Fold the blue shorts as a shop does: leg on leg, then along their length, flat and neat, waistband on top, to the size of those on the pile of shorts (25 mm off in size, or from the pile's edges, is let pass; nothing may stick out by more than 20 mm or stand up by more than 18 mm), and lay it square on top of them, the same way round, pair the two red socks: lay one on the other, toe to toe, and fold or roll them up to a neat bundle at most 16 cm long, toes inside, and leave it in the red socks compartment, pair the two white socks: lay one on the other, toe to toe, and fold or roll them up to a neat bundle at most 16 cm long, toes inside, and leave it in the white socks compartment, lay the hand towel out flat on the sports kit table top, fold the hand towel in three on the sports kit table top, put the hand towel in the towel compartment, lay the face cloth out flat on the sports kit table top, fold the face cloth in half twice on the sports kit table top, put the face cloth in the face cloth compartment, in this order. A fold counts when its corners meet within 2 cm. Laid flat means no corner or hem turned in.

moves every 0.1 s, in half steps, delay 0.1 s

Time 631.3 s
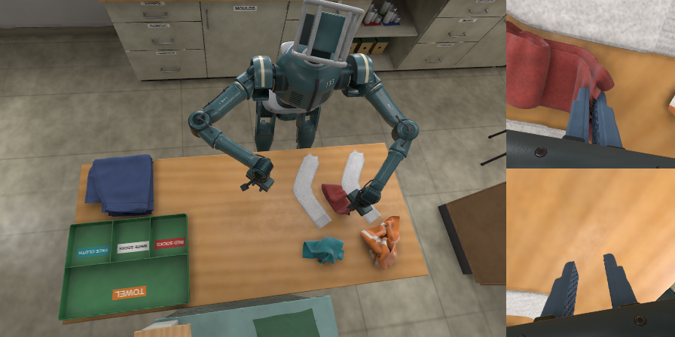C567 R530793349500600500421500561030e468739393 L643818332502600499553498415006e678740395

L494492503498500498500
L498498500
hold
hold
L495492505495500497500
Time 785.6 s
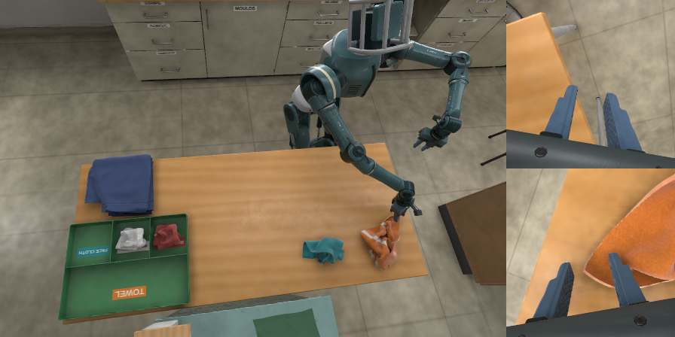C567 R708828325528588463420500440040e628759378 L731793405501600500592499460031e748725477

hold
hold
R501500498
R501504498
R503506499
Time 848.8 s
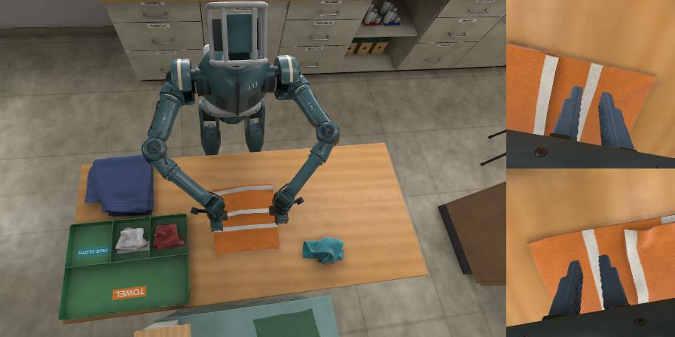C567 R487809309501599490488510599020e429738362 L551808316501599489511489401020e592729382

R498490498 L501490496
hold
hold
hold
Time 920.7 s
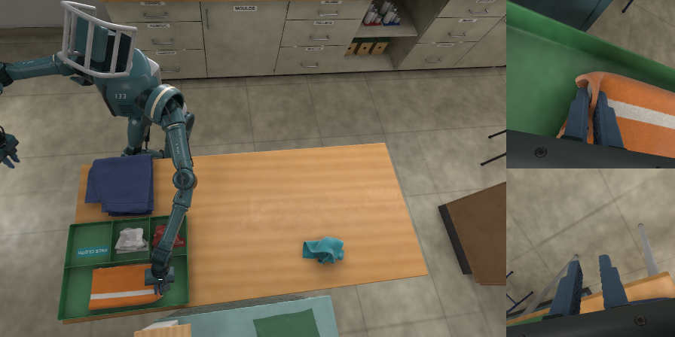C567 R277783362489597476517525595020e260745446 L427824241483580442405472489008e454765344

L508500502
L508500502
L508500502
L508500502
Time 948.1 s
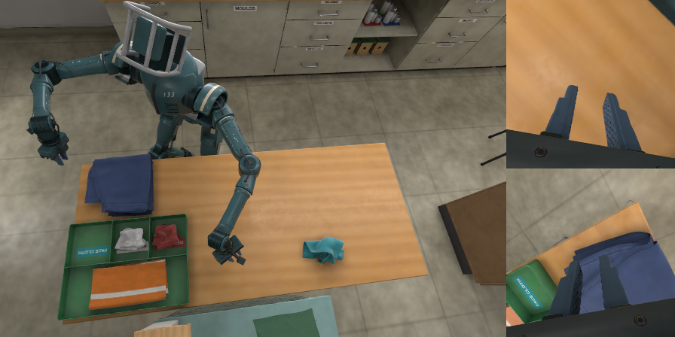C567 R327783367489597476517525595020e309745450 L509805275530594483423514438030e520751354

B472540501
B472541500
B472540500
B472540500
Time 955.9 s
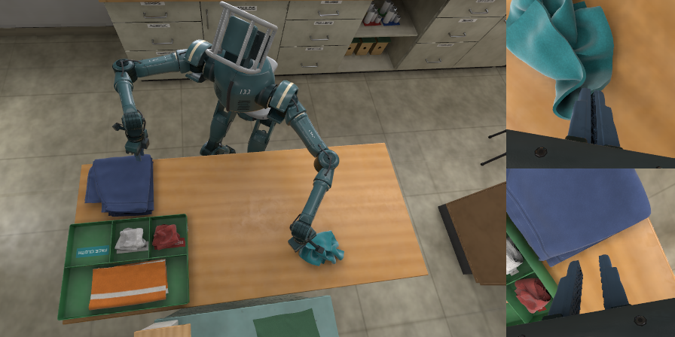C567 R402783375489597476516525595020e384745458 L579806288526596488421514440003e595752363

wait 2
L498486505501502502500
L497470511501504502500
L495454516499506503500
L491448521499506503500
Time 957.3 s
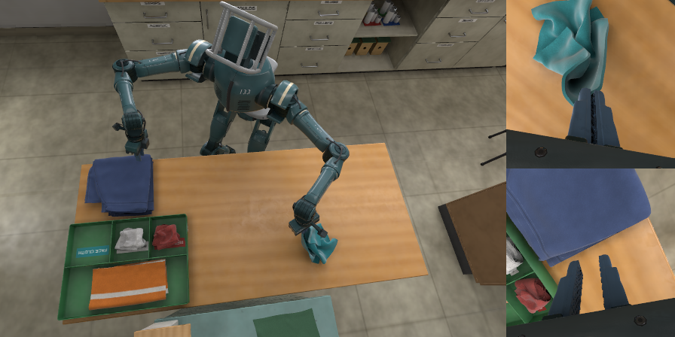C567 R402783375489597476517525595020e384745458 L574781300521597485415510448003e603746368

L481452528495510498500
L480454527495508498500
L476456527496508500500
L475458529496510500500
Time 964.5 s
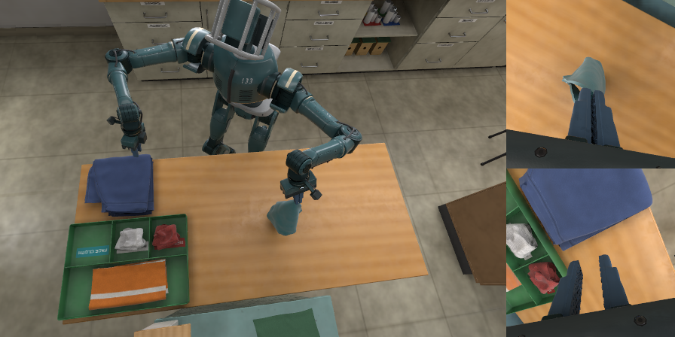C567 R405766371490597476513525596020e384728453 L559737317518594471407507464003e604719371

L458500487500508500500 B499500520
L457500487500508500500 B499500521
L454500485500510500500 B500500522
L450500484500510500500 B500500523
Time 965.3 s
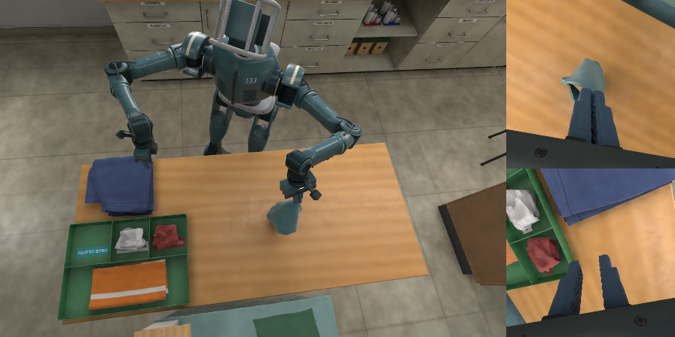C567 R418766358493597475501525597020e387727438 L558737317518594470407507464003e603716375

L451500484501510502500 B499500523
L452500485500510500500 B499500522
L455498488500510500500 B500500521
L460500488500508500500 B500500519
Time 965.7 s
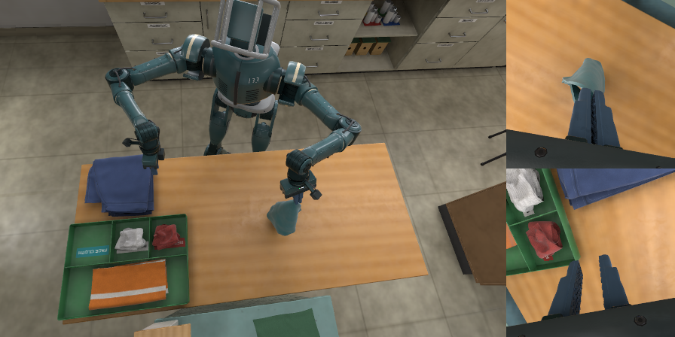C567 R426766352495597475494525597020e390727429 L558737317518594471407506464003e603714377

L462500487498506500500 B500500518
L467500489498506500500 B500500516
L472498492500506500500 B500500514
L476500491500506500500 B500500512
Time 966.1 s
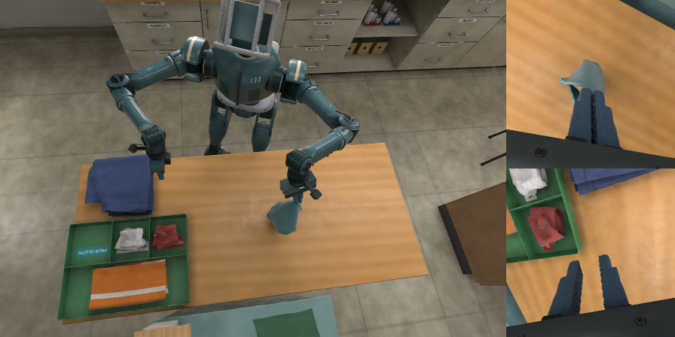C567 R432766348496597474489525596020e392727423 L559737317518594470407506464003e602713379

L480500494500504500500 B500500509
L487500496 B500500506
L491500498500502500500 B500500504
hold
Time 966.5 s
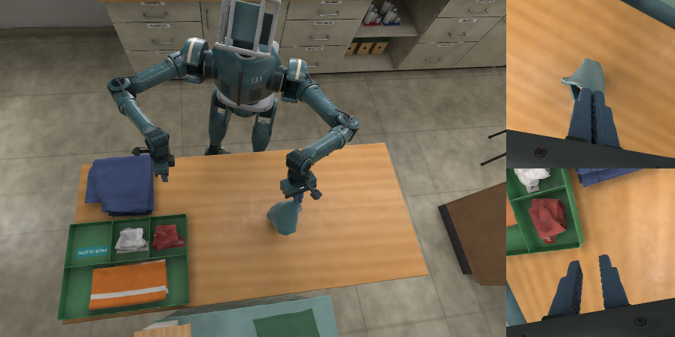C567 R436766345497597474486525596020e393727419 L559737317518594470407506464003e601713380

L498500500 B500500502
L494500499500502500500 B500500504
L486500499 B501499507
L479500496500504500500 B501499510
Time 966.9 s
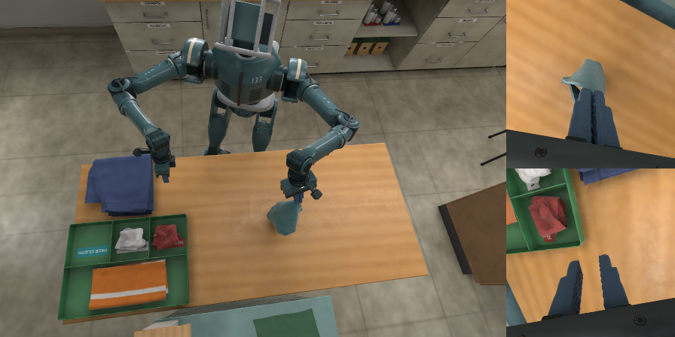C567 R437766345497597474486525596020e394728418 L559737317518594470407506464003e601713380

L475500494500506500500 B501499512
L470500493500506500500 B502500515
L467498493500508502500 B502500517
L462500491500508500500 B502499519
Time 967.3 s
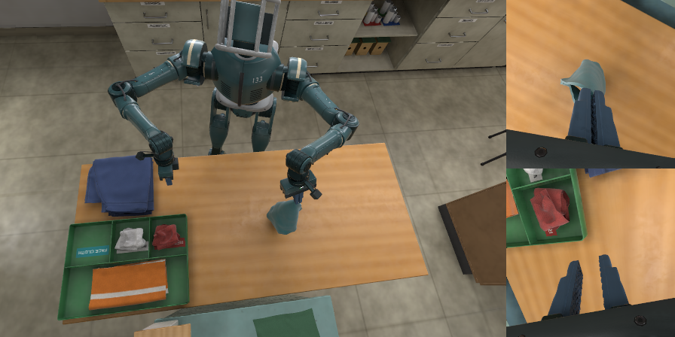C567 R441766342498597474482525595020e395728414 L559737317518594470407507464003e600712381

L461500491500508500500 B502499520
L457498491500508500500 B503499521
L453500490500510500500 B503499522
L453502490500510500500 B502499523
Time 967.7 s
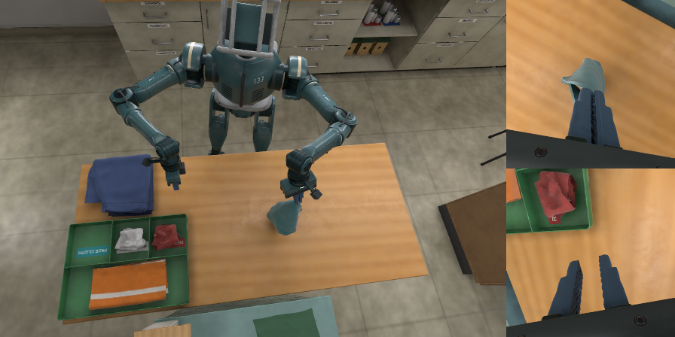C567 R448766337499597474477525594020e398727406 L559737317518594471407507464003e599712383

L451500491498510500500 B502499524
L454498492498510500500 B503499524
L452498489500510500500 B503499524
L454500488500510500500 B503500523
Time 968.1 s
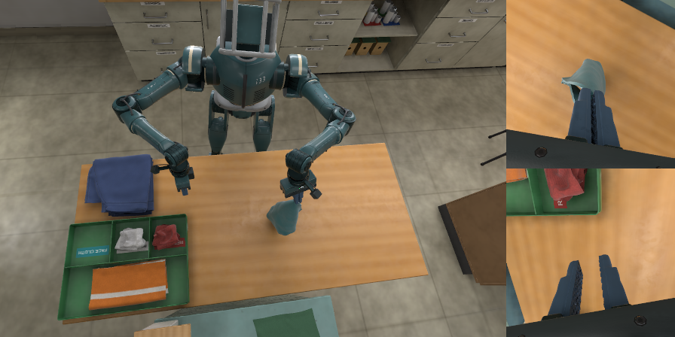C567 R457766332501597474470525592020e402727397 L559737317518594470407506464003e597711385

L456500492500510500500 B502500522
L460500493500508502500 B502499521
L462500492500508502500 B502499519
L462498492500508500500 B502499517
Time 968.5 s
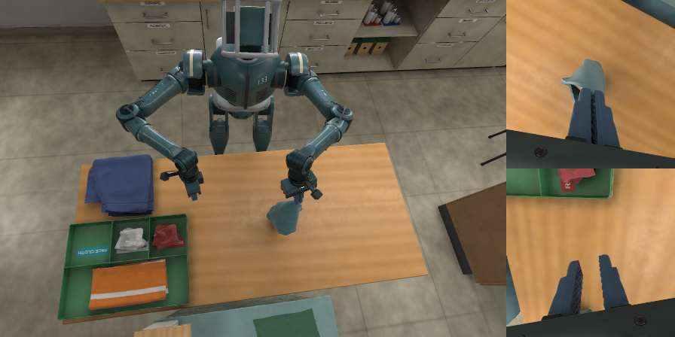C567 R465766328503597474465525590020e407727389 L559737317518594470407507464003e596710387

L469500492500506500500 B502499515
L474500494500504500500 B502499514
L478500496500504500500 B501500511
L484500496500504500500 B501500508
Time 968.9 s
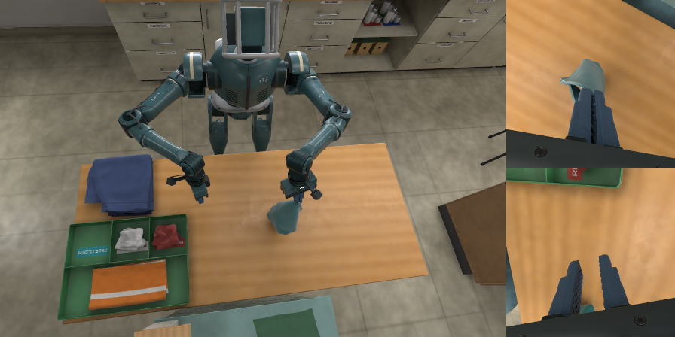C567 R472766324504597474460525588020e410727383 L559737317518594471407506463003e594710388

L490498499 B501500505
hold
L498500500
hold
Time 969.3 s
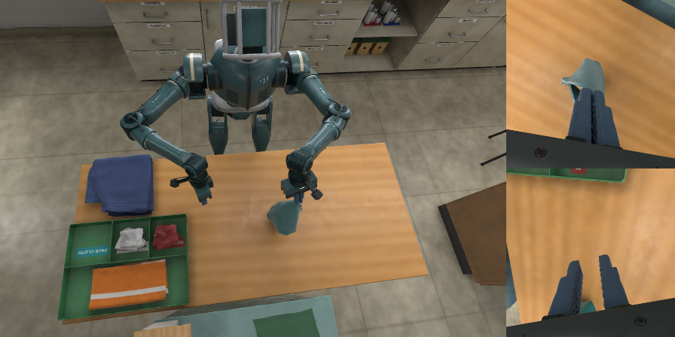C567 R474766323505597474458525587020e412727381 L559737317518594471407506463003e593710389

hold
hold
hold
hold
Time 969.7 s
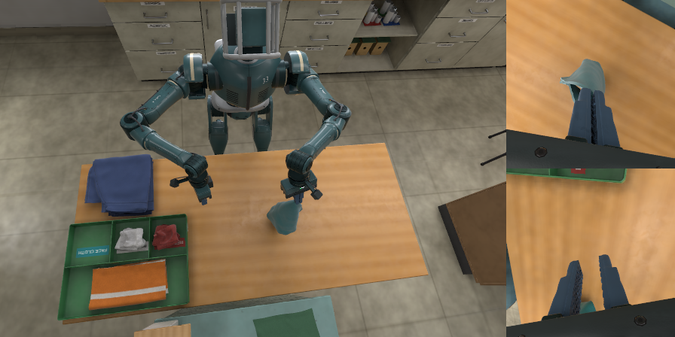C567 R474766324505597474459525587020e411728381 L559737317518594471407506463003e593710389

hold
hold
L497494510498502500500
L493486521496504502500
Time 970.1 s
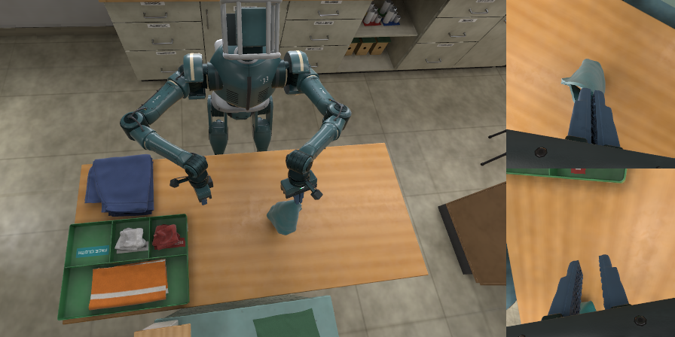C567 R474766324505597474459525587020e411728381 L559737317518594471407506463003e593710389

L492480531494506501500
L494482535494508501500
L493482537494508501500
L493480537494508501500
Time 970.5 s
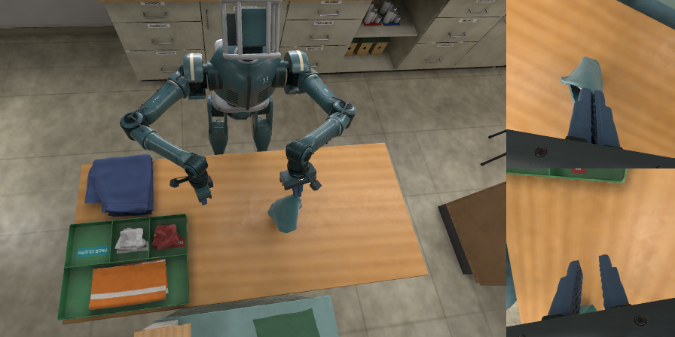C567 R474766324505597474459525587020e411728381 L558734322516593466406504467003e599709391

L491480537494508501500
L491480537494508501500
L489480539494508501500e522484519
L489480541494508501500e523474525
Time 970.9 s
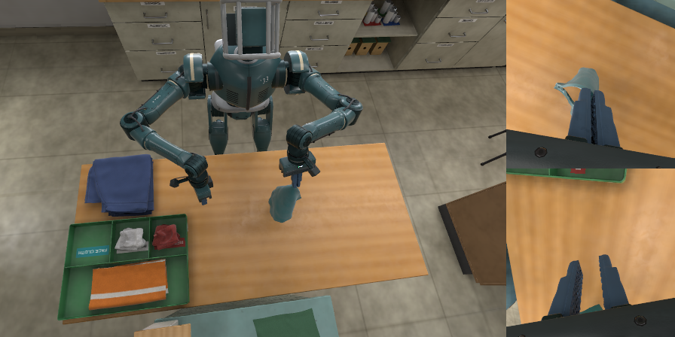C567 R474766324505597474459525587020e411728381 L556730330513591460404502472003e605708395

L489480539494508501500e519478523
L491478537494508501500
L494482530496506502500
L496488520496504500500
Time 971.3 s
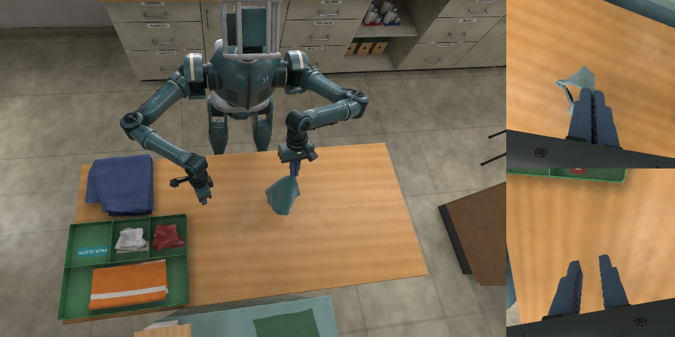C567 R474766324505597474459525587020e411728381 L554726339510589455403500478003e609704399

L497496510
L500498502500502500500
L500500500
hold
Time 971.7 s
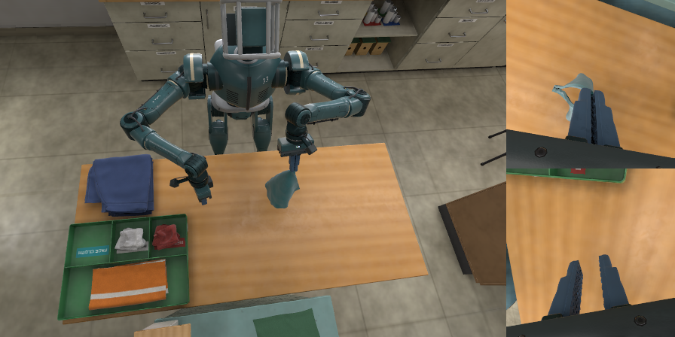C567 R474766324505597474459525587020e411728381 L553724342509588453402500480003e610703400

hold
hold
hold
hold
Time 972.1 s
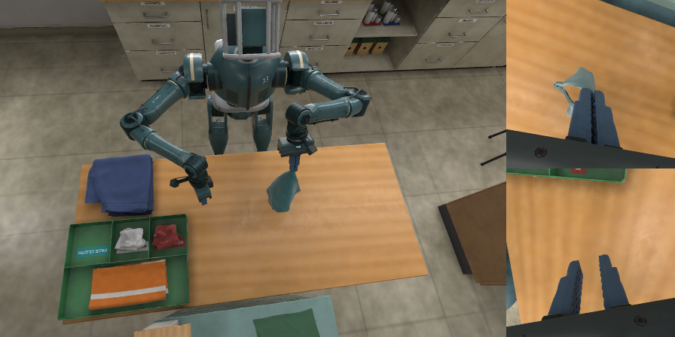C567 R474766324505597474459525587020e411727381 L553724342509588454402499480003e610703400

hold
hold
hold
hold
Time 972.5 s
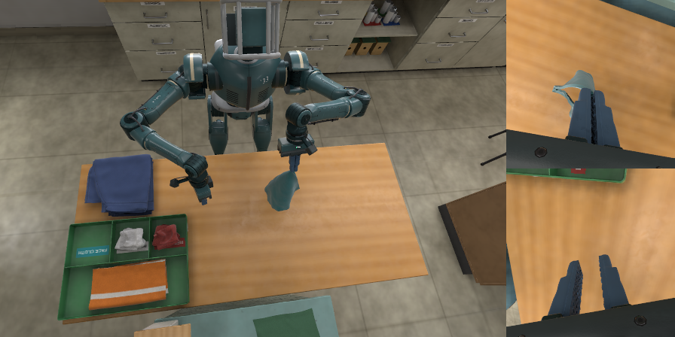C567 R474766324505597474459525587020e411728381 L553724342509588454402499480003e610703400

hold
hold
hold
hold
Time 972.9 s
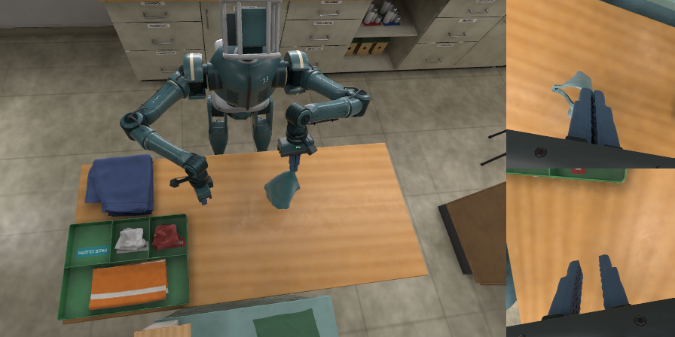C567 R474766323505597474459525587020e411728381 L553724342509588454402499480003e610703400

hold
hold
hold
hold
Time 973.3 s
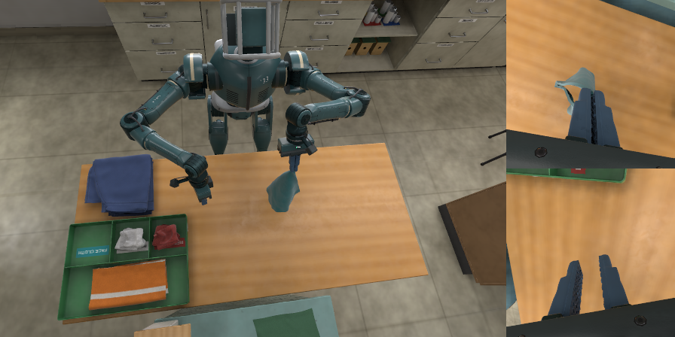C567 R474766324505597474459525587020e411728381 L553724342509588454402499480003e610703400

hold
hold
hold
hold
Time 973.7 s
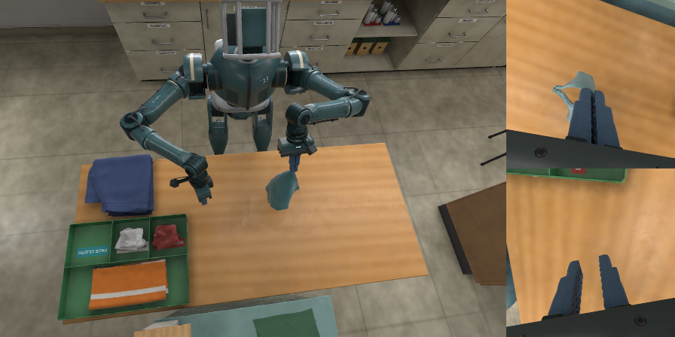C567 R474766323505597474459525587020e411728381 L553724342509588454402499480003e610703400

hold
hold
hold
hold
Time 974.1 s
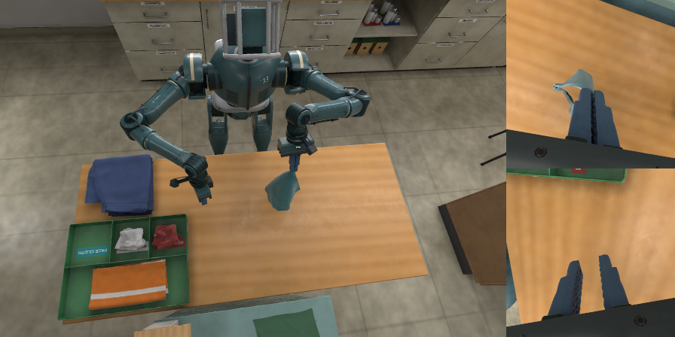C567 R474766323505597474459525587020e411728381 L553724342509588454402499480003e610703400

hold
hold
hold
hold
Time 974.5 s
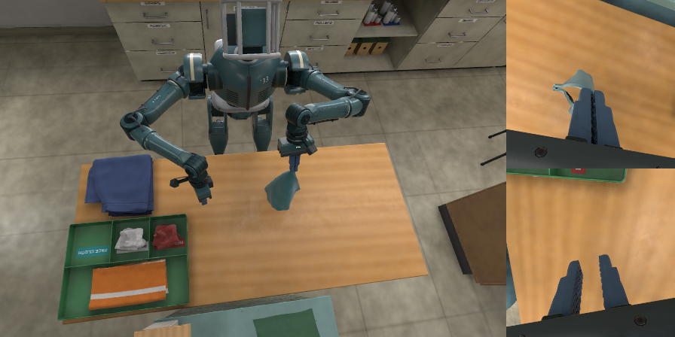C567 R474766323505597474459525587020e411728381 L553724342509588454402499480003e610703400

hold
hold
hold
hold
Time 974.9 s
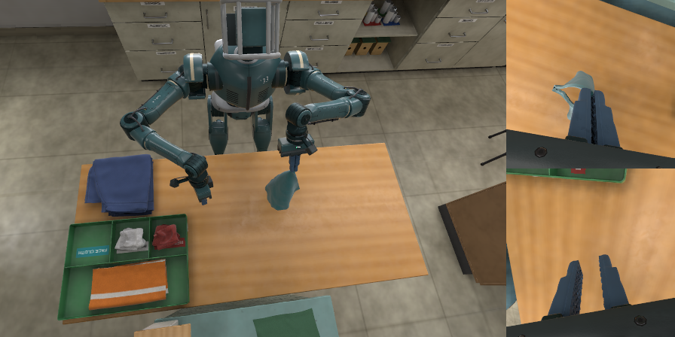C567 R474766323505597474459525587020e411728381 L553724342509588454402499480003e610703400

hold
hold
hold
hold
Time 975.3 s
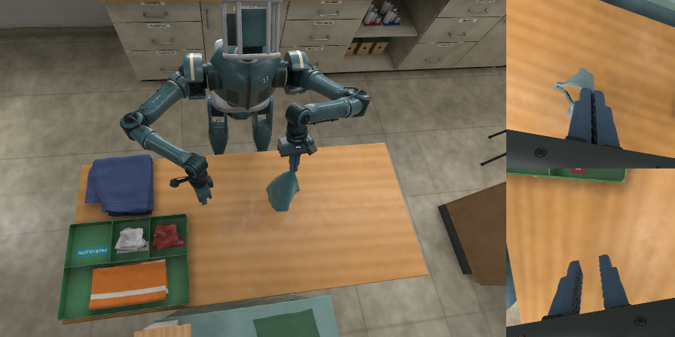C567 R474766324505597474459525587020e411728381 L553724342509588454402499480003e610703400

hold
hold
hold
hold
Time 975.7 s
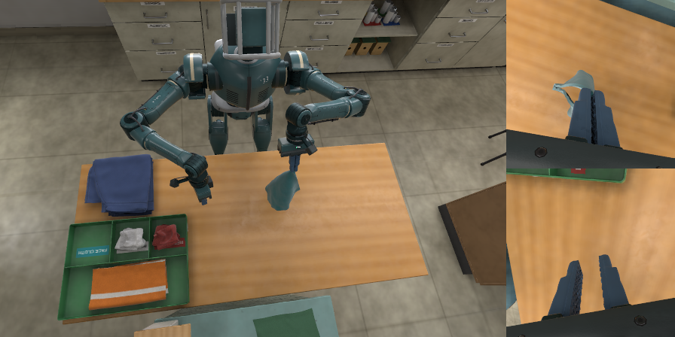C567 R474766323505597474459525587020e411728381 L553724342509588454402499480003e610703400

hold
hold
R500502502500502496530 L500500500500494504500
R502504502501502492500 L500498500499486508500
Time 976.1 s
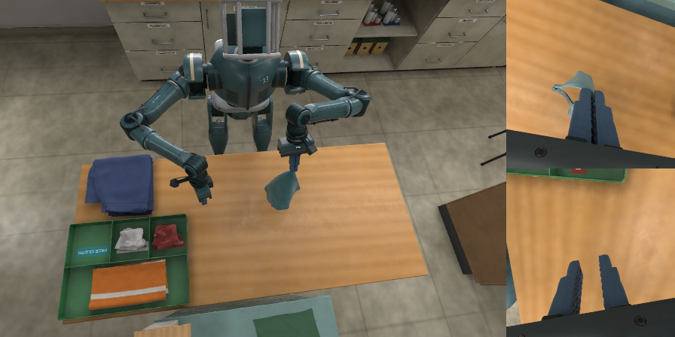C567 R474766324505597474459525587021e411728381 L553724342509588454402499480003e610703400

R502506504501504488500 L498498502499480512500
R503508506504506484500 L498498502496476514500
R503508508504506482500 L498498502496474514500
R505508507502504484500 L500500500498474516500
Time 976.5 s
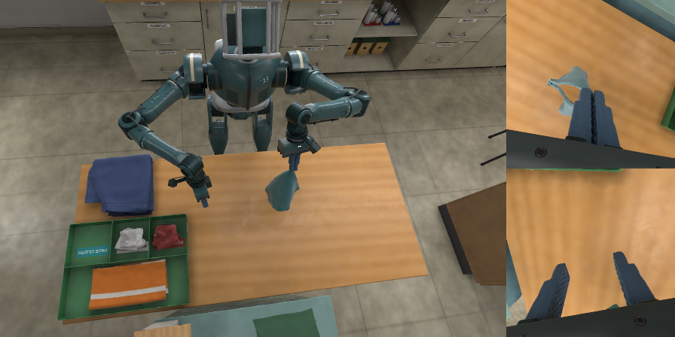C567 R474767325513596476464527589050e409729383 L553724342509588453407490465003e610703400

R505506507502504484500 L498500500498474516500
R503508504504506484500 L500500500498474514500
R503508504502506482500 L498498500496474514500
R503508504502506482500 L498498502496474516500
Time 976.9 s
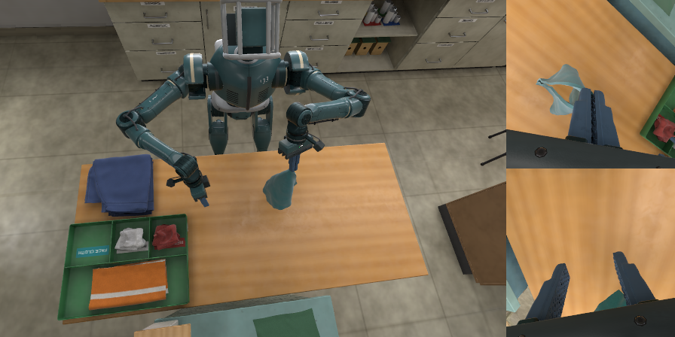C567 R475768326524594477471529591050e406732385 L553724342508588454417480448003e610703400

R503508506502506484500 L500498502498474516500
R505506507504504484500 L500498502498476514500
R507506507504504484500 L500500502498474514500
R505506505502506484500 L498500502496474516500
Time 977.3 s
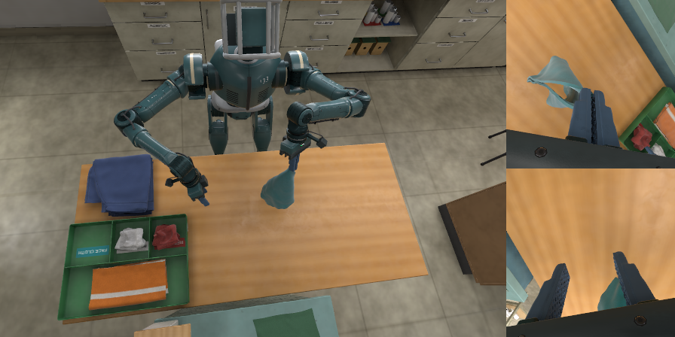C567 R476770327534591478478531593050e402735388 L553723342507588454430471434002e611704400

R505508507502506484500 L500500502496474516500
R505506507502506484500 L500498502498474514500
R505506507504506482500 L500498502498474514500
R505508507504504482500 L500498500498474514500
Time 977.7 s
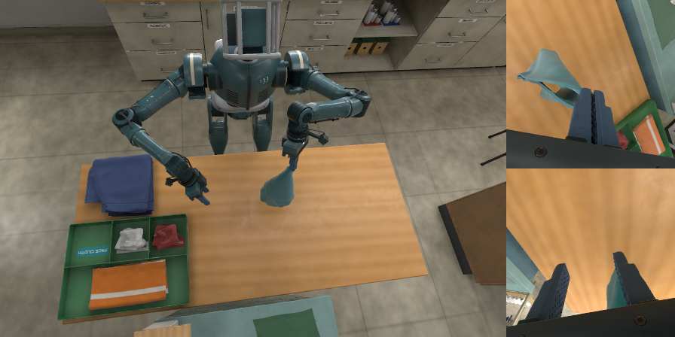C567 R477771328543587477486531594050e400737391 L553723342506588453448463423002e611704400

R507508507502504484500 L500500500498474516500
R507506507502506484500 L500500500498474516500
R507508507506504485500 L500500500496474514500
R505508507508502485500 L500500502498474514500
